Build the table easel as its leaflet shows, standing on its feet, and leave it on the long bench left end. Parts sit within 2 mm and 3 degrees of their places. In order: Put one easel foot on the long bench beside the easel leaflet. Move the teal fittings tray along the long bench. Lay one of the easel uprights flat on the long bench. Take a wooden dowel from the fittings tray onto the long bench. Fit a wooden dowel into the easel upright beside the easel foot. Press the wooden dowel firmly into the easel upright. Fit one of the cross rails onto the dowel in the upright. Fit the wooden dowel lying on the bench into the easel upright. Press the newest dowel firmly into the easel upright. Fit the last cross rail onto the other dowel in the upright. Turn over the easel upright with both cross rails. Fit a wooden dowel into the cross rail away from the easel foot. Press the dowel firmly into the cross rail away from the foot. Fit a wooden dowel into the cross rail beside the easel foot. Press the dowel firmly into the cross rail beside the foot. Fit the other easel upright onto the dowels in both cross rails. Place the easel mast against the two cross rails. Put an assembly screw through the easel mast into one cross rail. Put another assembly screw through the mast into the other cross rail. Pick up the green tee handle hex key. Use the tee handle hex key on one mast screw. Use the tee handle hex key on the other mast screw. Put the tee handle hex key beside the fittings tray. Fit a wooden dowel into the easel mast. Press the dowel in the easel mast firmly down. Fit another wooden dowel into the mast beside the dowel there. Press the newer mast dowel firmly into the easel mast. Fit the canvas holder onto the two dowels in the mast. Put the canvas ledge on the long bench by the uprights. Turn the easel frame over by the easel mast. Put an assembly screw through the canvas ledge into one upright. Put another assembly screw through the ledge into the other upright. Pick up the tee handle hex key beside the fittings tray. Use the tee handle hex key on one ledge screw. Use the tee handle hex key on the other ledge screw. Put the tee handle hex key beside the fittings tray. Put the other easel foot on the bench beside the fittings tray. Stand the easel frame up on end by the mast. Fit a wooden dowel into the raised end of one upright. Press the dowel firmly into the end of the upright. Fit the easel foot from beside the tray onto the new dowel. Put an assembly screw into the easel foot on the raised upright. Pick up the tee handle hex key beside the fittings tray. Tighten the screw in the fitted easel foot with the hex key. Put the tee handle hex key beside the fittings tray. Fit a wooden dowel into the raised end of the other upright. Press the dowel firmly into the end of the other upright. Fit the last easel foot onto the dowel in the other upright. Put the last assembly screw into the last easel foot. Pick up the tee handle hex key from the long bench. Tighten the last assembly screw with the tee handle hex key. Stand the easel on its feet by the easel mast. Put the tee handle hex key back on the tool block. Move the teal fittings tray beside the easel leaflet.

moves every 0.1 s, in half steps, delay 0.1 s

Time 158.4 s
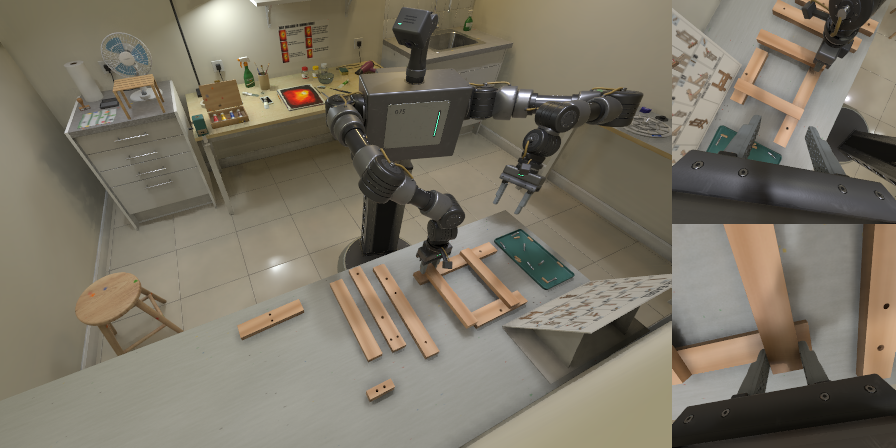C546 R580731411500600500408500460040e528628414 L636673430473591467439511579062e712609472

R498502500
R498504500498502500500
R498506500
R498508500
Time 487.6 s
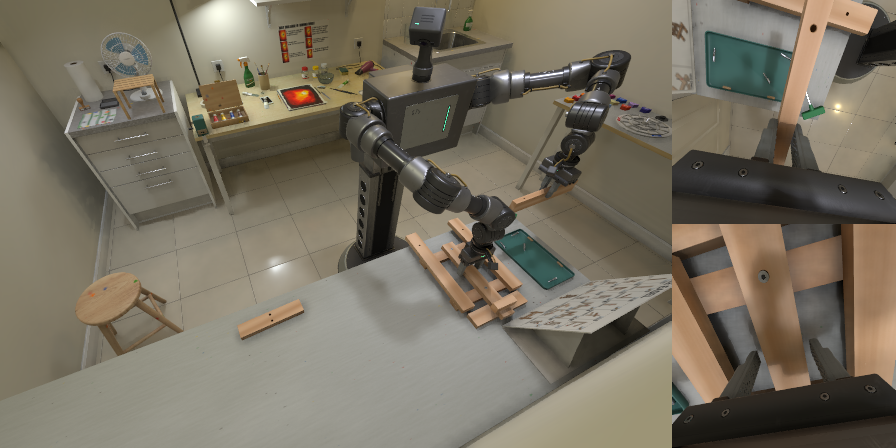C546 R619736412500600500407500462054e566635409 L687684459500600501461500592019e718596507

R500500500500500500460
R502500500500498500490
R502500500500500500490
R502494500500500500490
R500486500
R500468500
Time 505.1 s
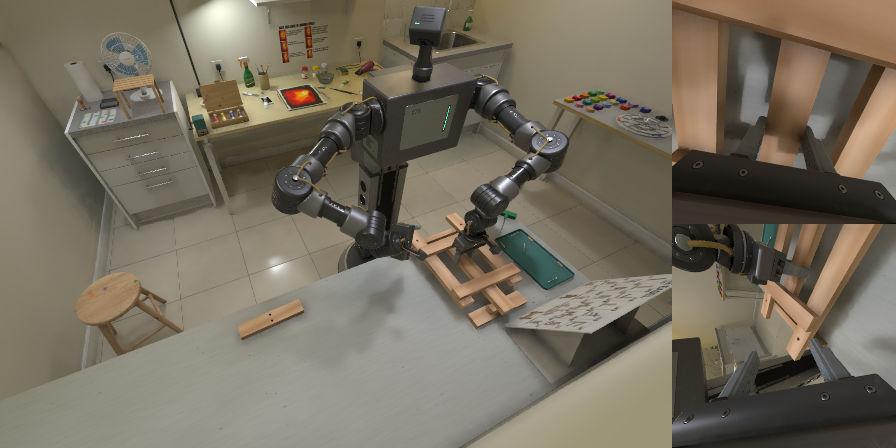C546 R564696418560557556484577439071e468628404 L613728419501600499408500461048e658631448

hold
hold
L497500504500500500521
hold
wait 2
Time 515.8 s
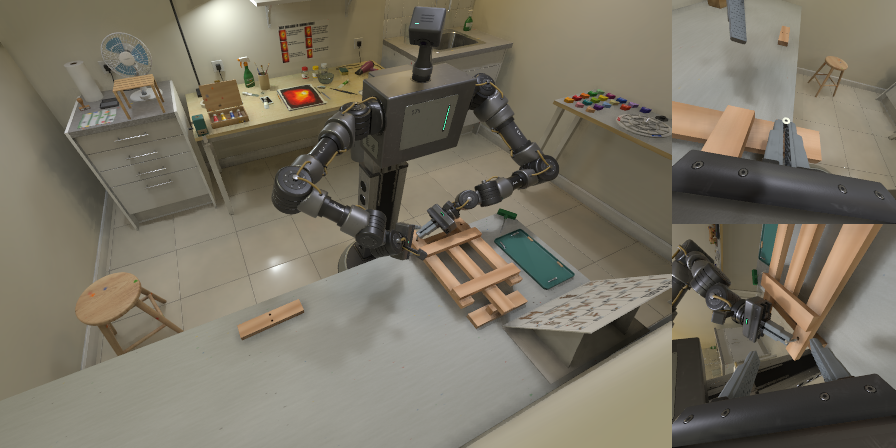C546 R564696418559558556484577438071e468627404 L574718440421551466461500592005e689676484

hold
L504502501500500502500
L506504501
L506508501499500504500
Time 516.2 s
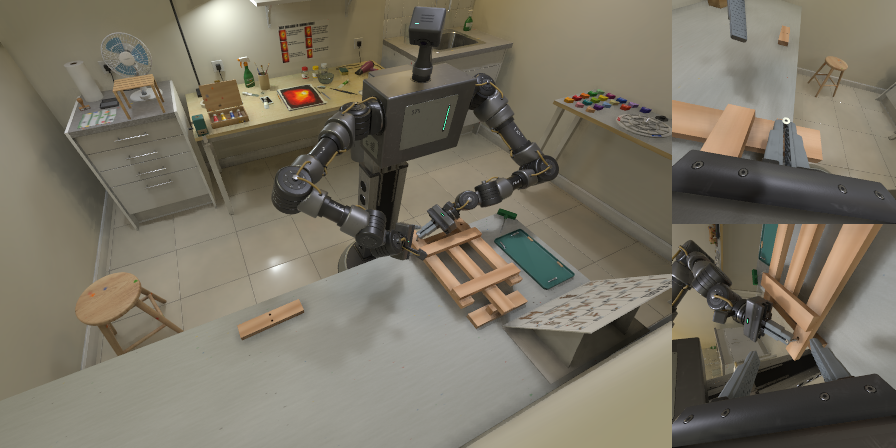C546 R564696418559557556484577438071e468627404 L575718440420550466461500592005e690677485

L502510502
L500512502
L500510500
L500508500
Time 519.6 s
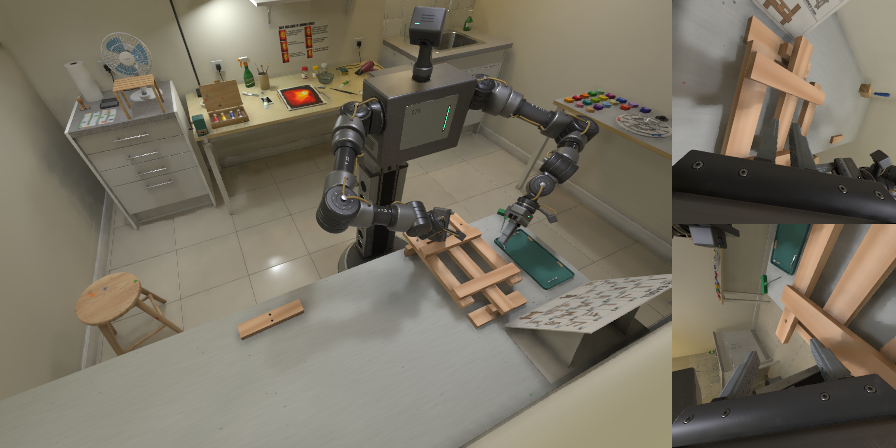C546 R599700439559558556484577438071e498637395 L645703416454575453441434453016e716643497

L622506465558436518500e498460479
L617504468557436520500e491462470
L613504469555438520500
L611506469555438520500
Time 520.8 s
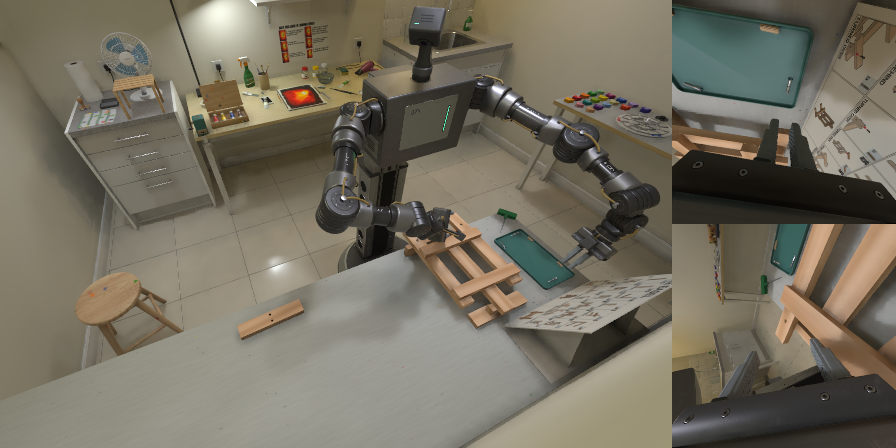C546 R599700438559558556484577438071e498637395 L695718403456589485532500405016e691635465

L498594500
R500498500 L498568500
L498540500
hold
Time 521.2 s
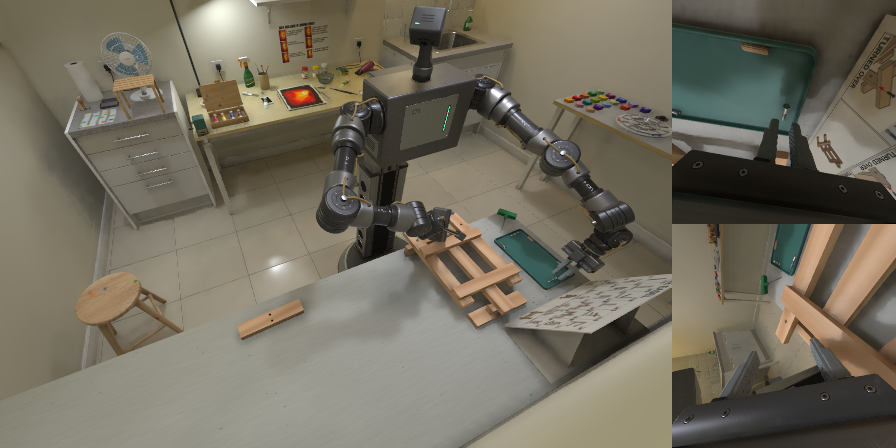C546 R599699438559558556484577438071e498637395 L695735403457589486532500405016e683649463

L500506500
hold
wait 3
R500500500
R500502500
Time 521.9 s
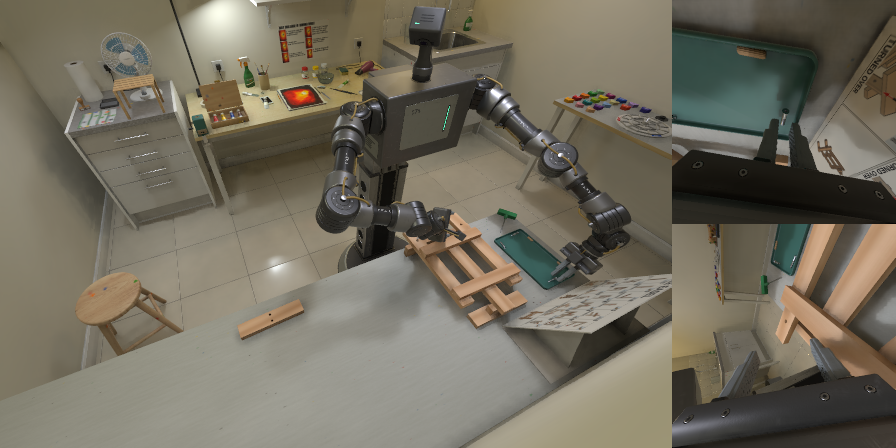C546 R599699438559558556484577438071e498637395 L695735403457589485532500405016e683650463

hold
hold
hold
L500500500500500500497
hold
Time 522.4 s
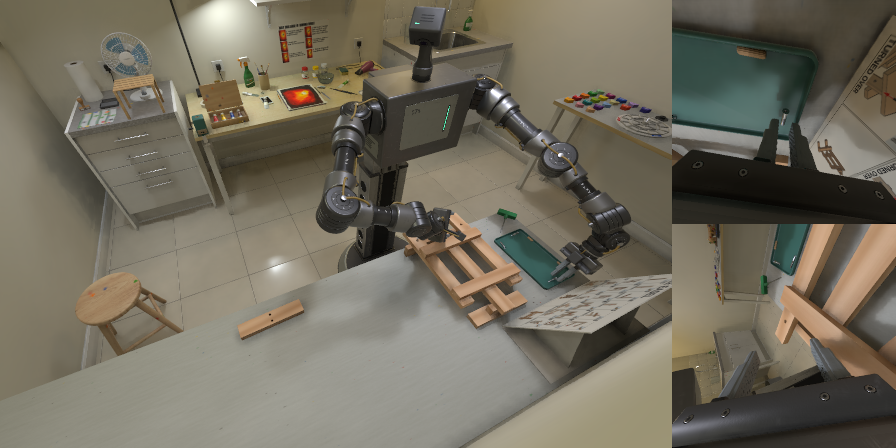C546 R599700438559558556484577438071e498637395 L695735403457589485532500405014e683650463

hold
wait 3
L498504502500496500500
L498508502502494500500
L500514502502494500500
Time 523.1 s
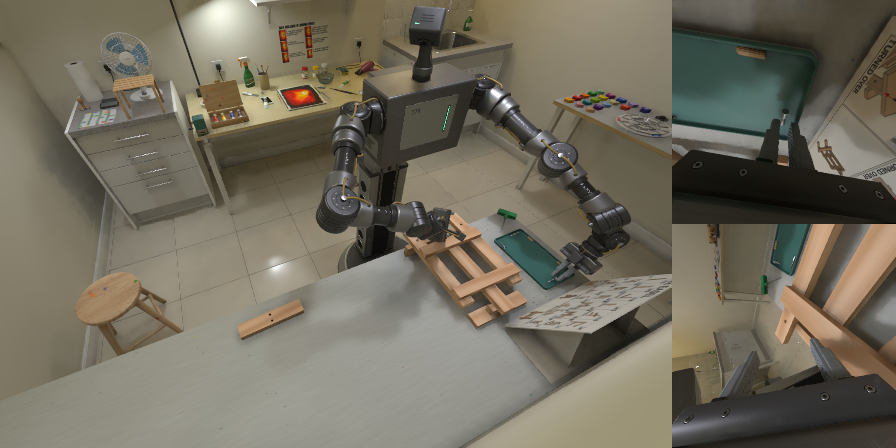C546 R599700438559558556484577438071e498637395 L695736403457589485532500405013e683650463

L500516502500496500500
L500516500
L500510500
hold
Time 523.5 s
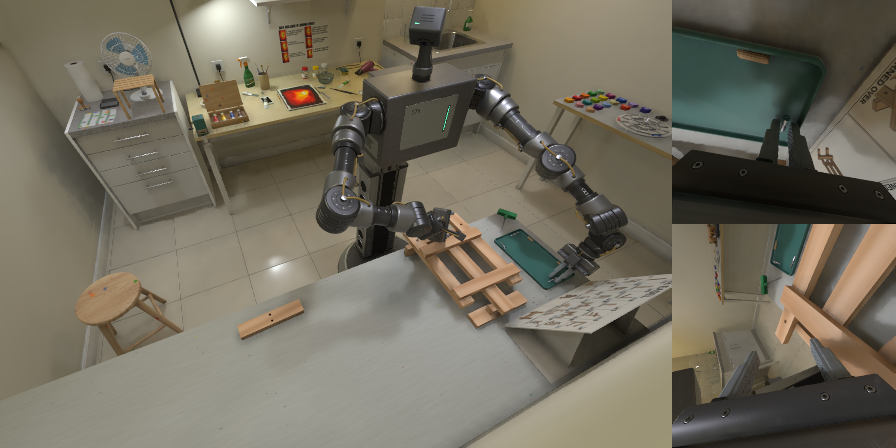C546 R599700438559558556484577438071e498637395 L695739403458589484535500406013e682652463

hold
L500500500
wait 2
L500500500500498500487
hold
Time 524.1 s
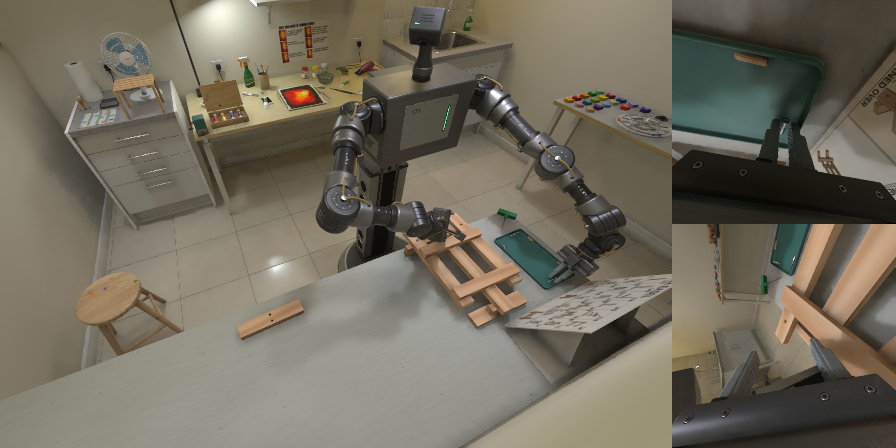C546 R599700438559558556484577438071e498637395 L694739403458589484535500406013e682653463

L500500500500500500500
hold
hold
hold
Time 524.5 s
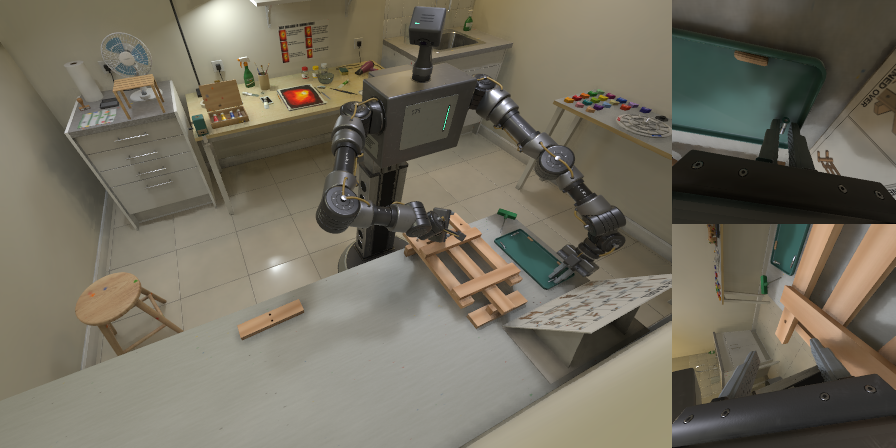C546 R599700438559558556484577438071e498637395 L694739403458589484536500407013e682653463

hold
hold
L500492500
L500482500
L502460500
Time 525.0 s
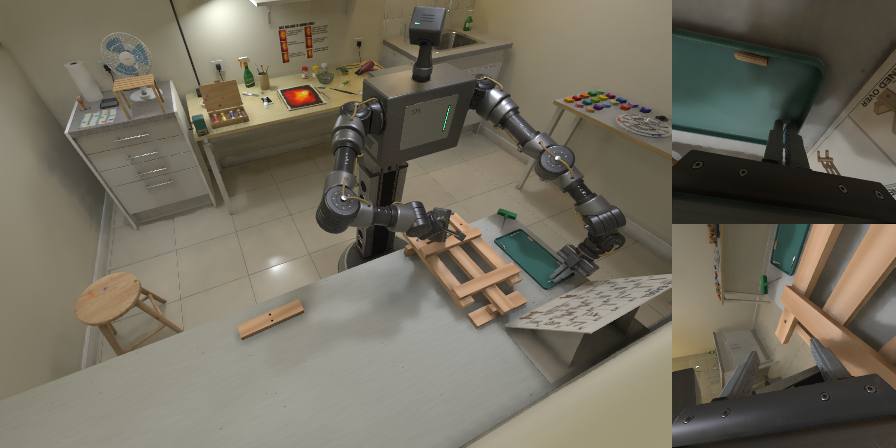C546 R599700438559558556484577438071e498637395 L694739403458589484536500407005e682652463

L500436500e519454497
L500410502e525440498
L498392502e541426509
L493390507500504500500e567424536
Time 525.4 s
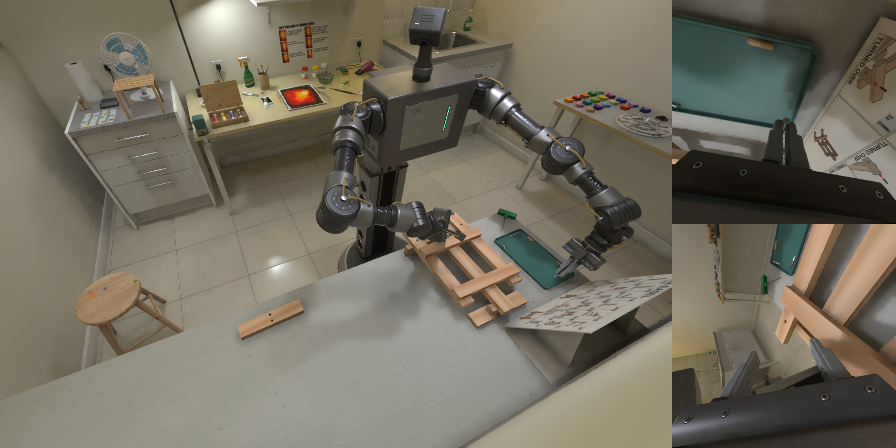C546 R599700438559558556484577438071e498637395 L695725403458589483536500407005e688641464

L488394512494510497500e590432565
L480414521485520491500e596452586
L468440529474530487500
L457464537466538484500
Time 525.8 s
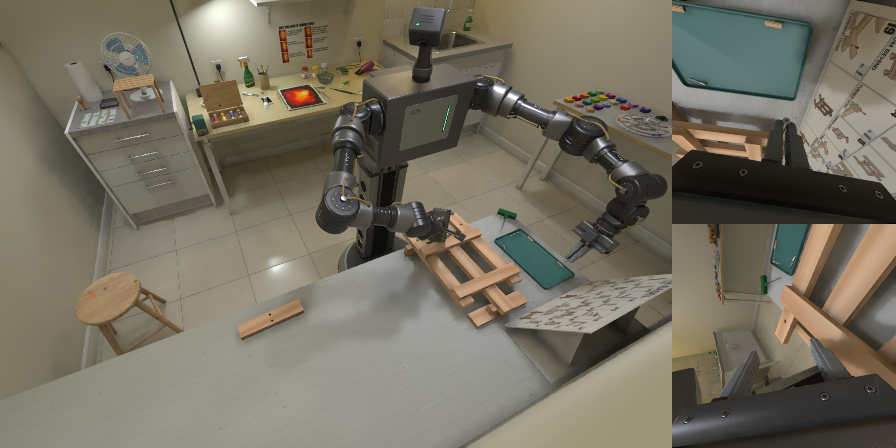C546 R599700438559558556484577438071e498637395 L692707405460590482527492404005e706631479

L447482547459548478500
L438492554454556475500
L431496559450562475500
L429496558448562474500
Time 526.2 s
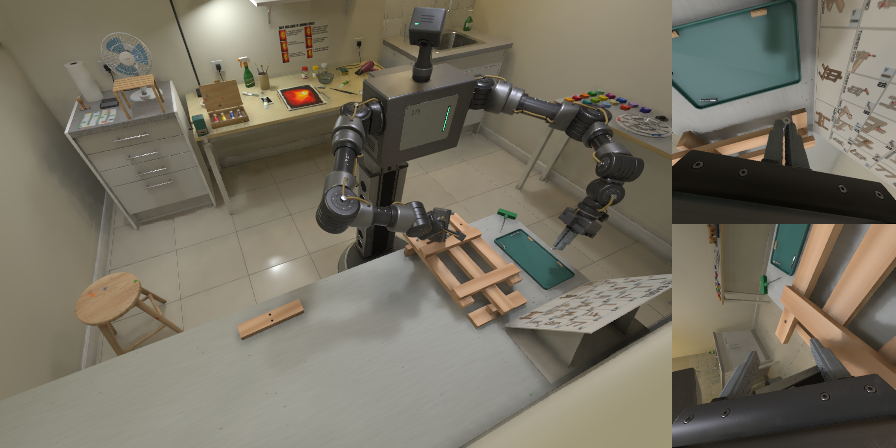C546 R599700438559558556484577438071e498638395 L681703415467589468490463408005e718633498

R500500500 L429498556448562472500
L427500556448562472500
L425500556448562472500
L425498558450562473500
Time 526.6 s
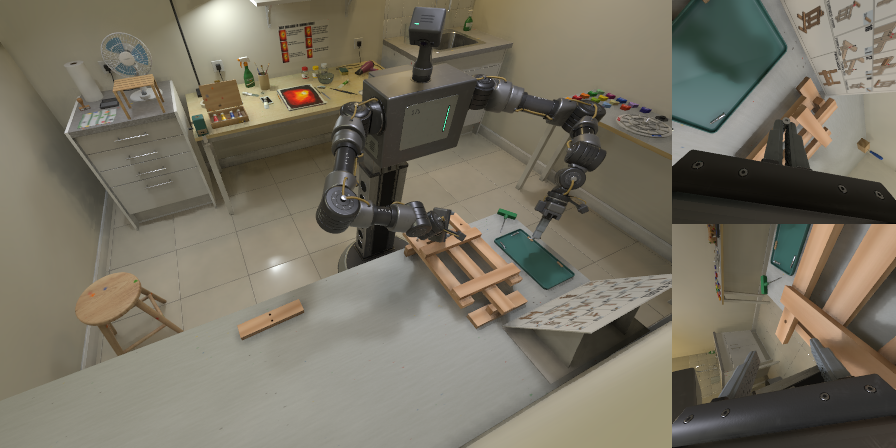C546 R599700438559558556484577438071e498638395 L667703426466581452447442439005e723638512

L427496558450562473500
L427494558448562472500
L426496560448562472500
L424496562448562472500
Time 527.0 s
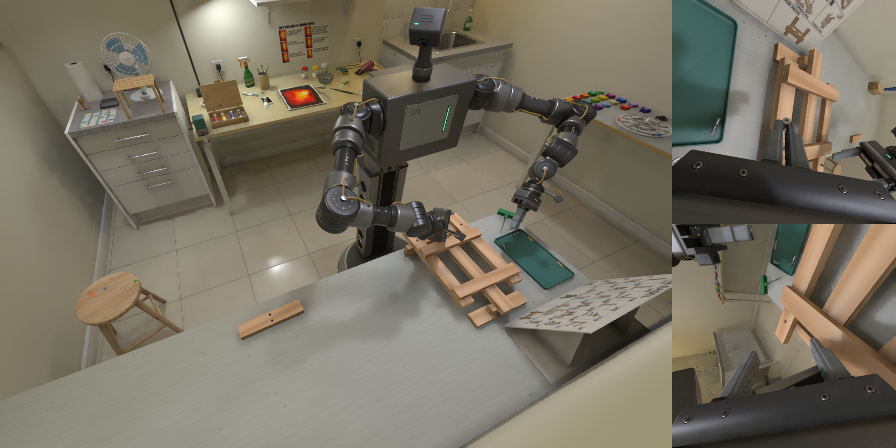C546 R599700438559558556484577438071e498638395 L652702437458570441419443489005e724644523

L426496562448562472500
L426496562448562472500
L426498562448562472500
L428502560450562473500
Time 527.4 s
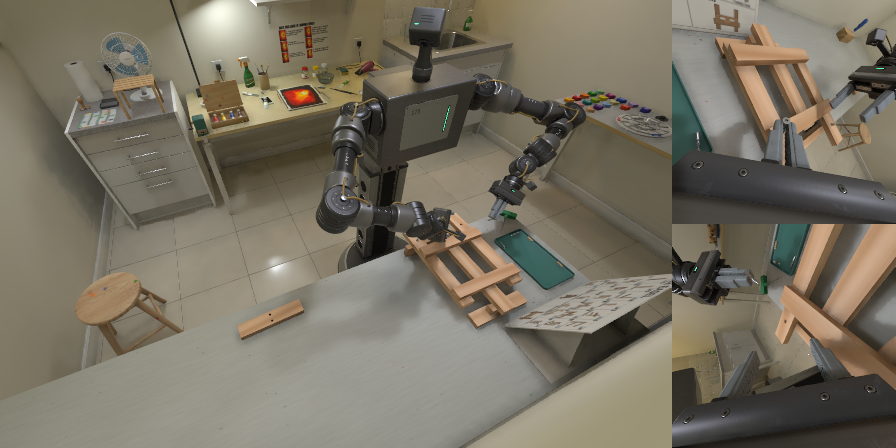C546 R599700438559558556484577438071e498638395 L637701449445558440416465542005e723651532

L436508554456554476500
L445520545463544479500
L462550532474532485500
L478572520485520491500
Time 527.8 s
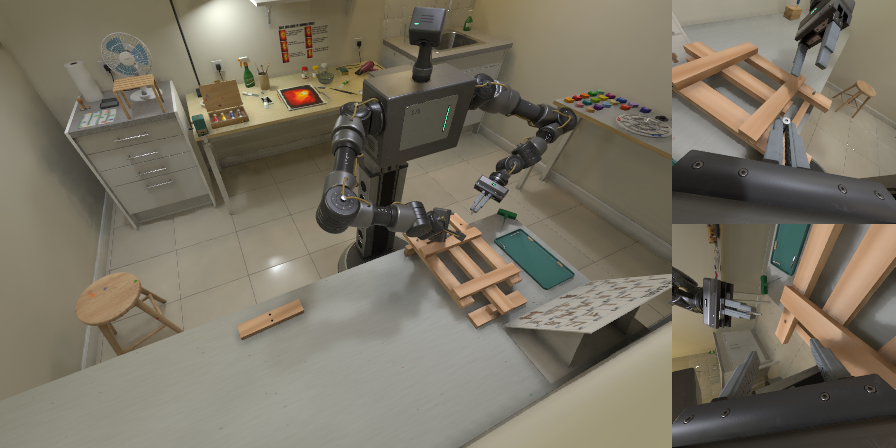C546 R599700438559558556484577438071e498637395 L625704459434551445434494574005e721659535

L490570508492508497500e485534505
L497552504
L500534500
L500520502
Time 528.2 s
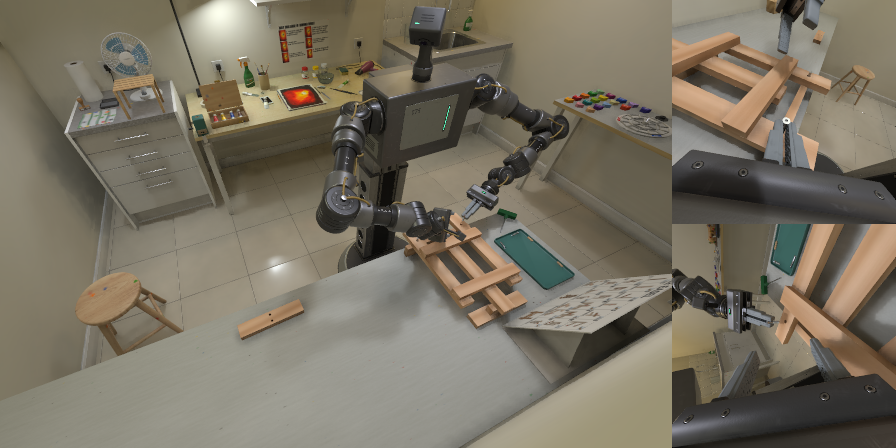C546 R599700438559558556484577438071e498637395 L623716461432550446438500578005e718664535

L500508500
hold
hold
hold
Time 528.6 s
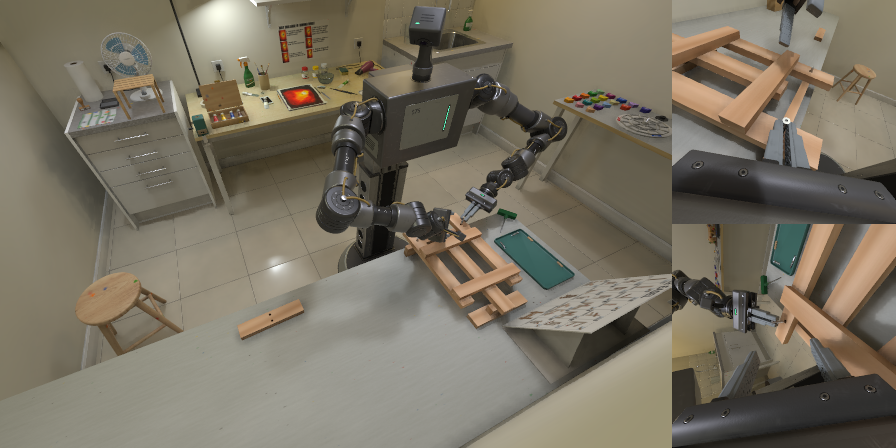C546 R599700438559558556484577438071e498637395 L623718461432550446438500578005e718665535

L500504500498500500500
L500510500494500501500
L500514500
L500514500
L500512500
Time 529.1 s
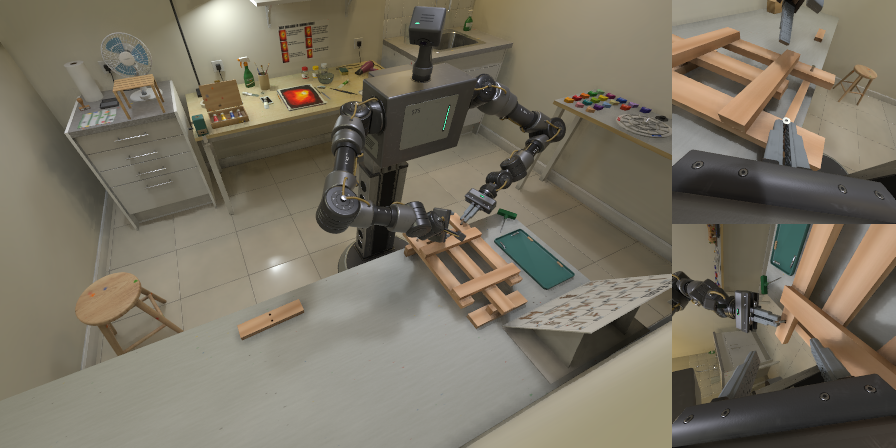C546 R599700438559558556484577438071e498637395 L623720461432548445438502578005e718666537

L500510500
hold
hold
hold
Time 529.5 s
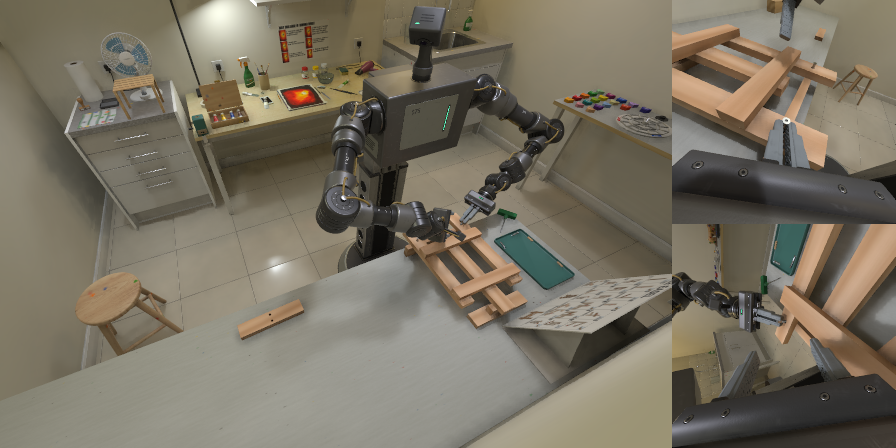C546 R599700438559558556484577438071e498637395 L623722461432548445438502578005e717667537

L500498500500502500523
hold
L500500500500500500500
hold
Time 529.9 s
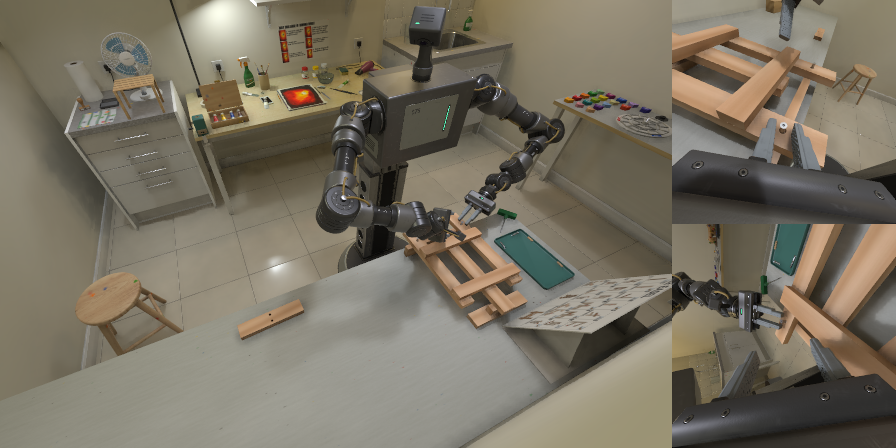C546 R599700438559558556484577438071e498637395 L623721461432548445438502579028e717667536

hold
hold
L500494500
L498486500
L502472500
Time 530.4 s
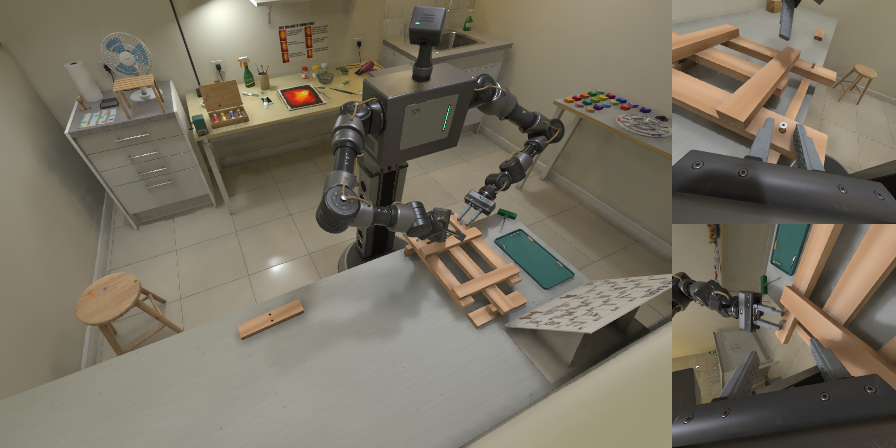C546 R599700438559558556484577438071e498637395 L623721461432548445438501579028e717666536

L508458503
L527458509497496504500
L554470518490490508500
L585490527487486514500
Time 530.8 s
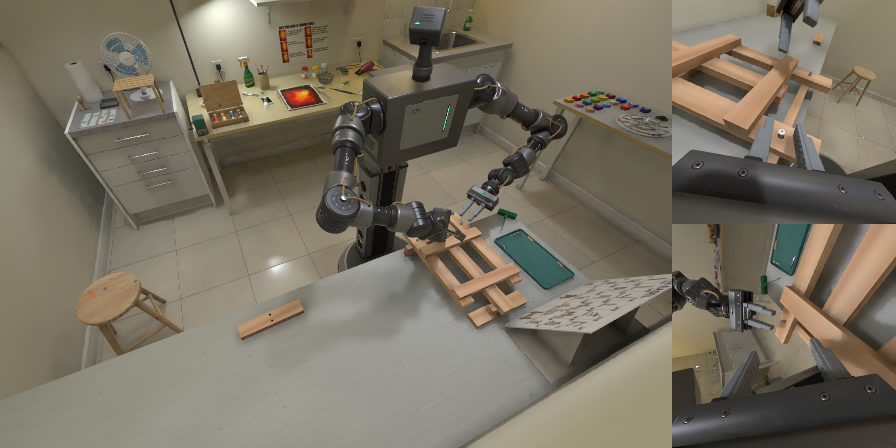C546 R599700438559558556484577438071e498637395 L627714462432547443437502577028e720661542

L606506533483482515500
L617514537483480517500
L621518540481480517500
L619518539481480517500
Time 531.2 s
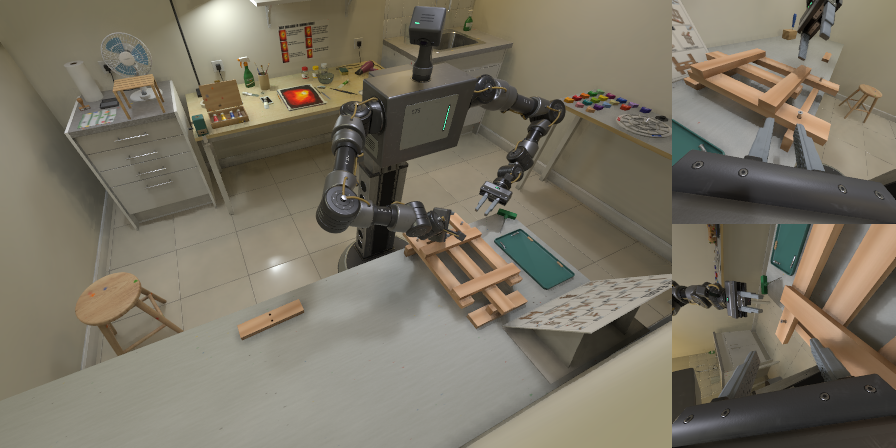C546 R599700438559558556484577438071e498637395 L647715469436533431427502569028e721652559

L617518537481480517500
L613522536483480517500
L605524535483482515500
L588534530486486512500e489532502
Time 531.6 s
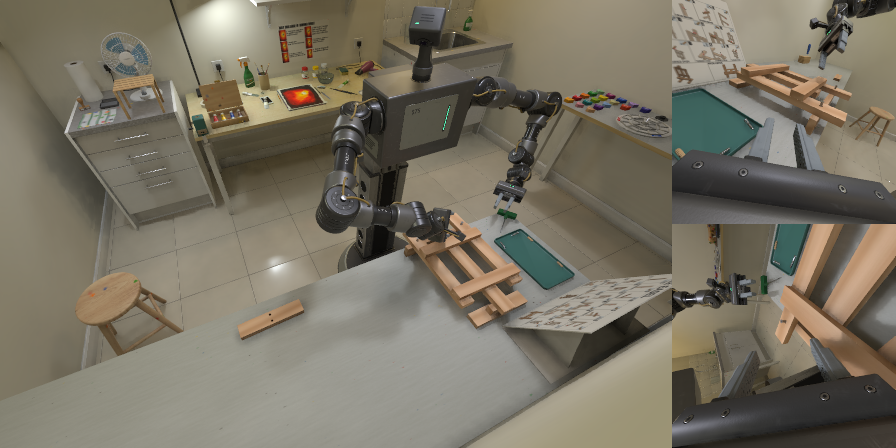C546 R599700438559558556484577438071e498637395 L667718475441519421420501560028e720650565

L561544523490490508500
L534548512493492505500
L513542504
L504528501
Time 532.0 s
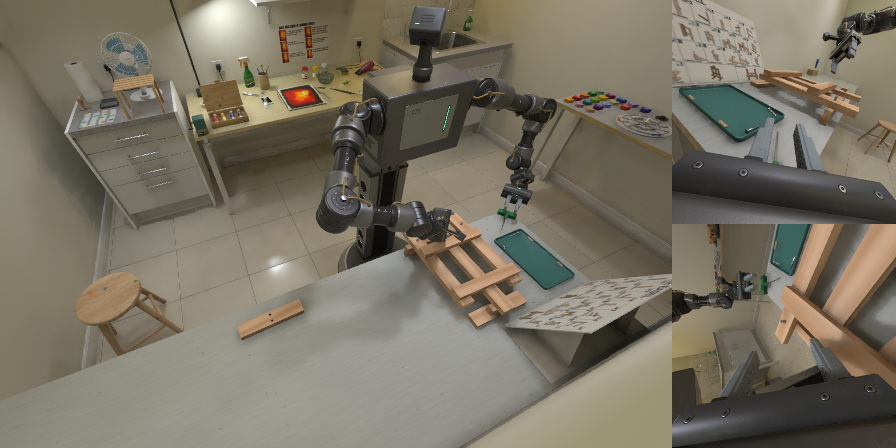C546 R599700438559558556484577438071e498637395 L681726480447509416415501553028e717659565

hold
hold
hold
L498500500502500500540
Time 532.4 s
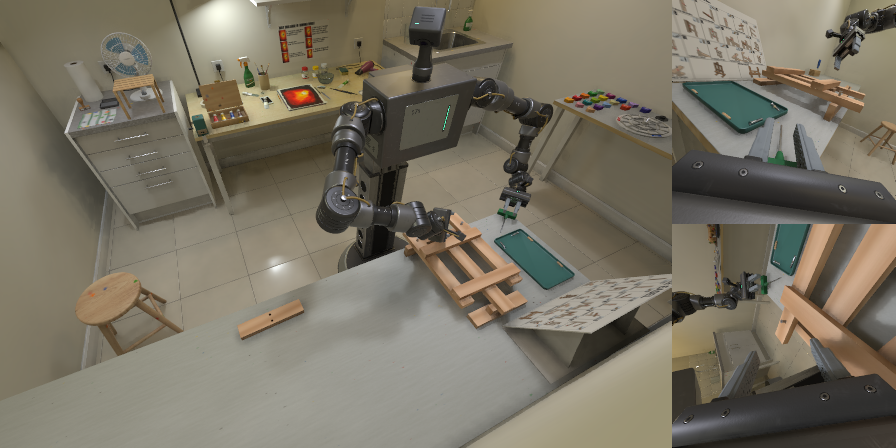C546 R599700438559558556484577438071e498637395 L682729480447509415415501553028e716661564

L498500500502500500540
L500500500500500500540
L500500500500500500540
L500500500500500500538
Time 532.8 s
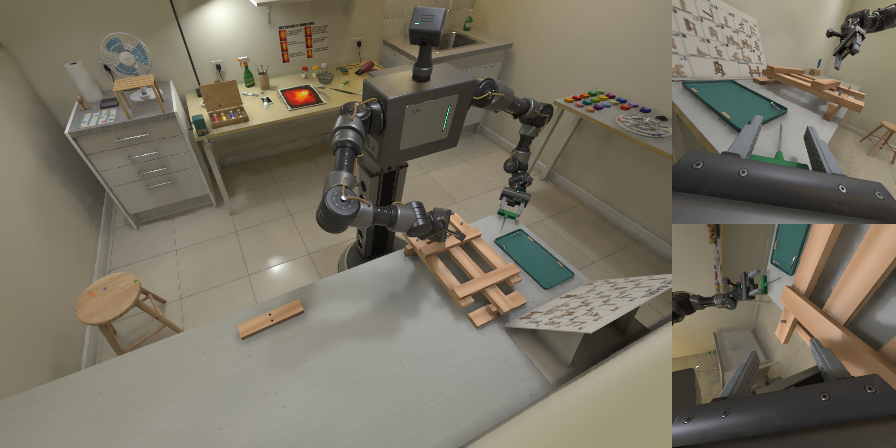C546 R599700438559558556484577438071e498637395 L681729480447509415415500553073e717661564

hold
hold
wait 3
L500510502
L497520504
